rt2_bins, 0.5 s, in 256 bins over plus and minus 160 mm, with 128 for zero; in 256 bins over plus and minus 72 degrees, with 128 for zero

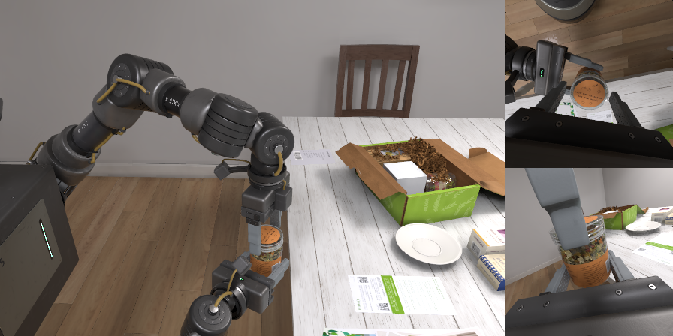R 589 77 86, 49 87 -9, 87 -49 0, 63. L 583 69 156, 0 0 -100, 42 91 0, 80. Camera 588 -562 665, -4 87 -50, 100 4 -1

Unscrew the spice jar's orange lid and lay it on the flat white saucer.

0 128 128 128 128 128 128 132 128 128 129 128 128 25 70
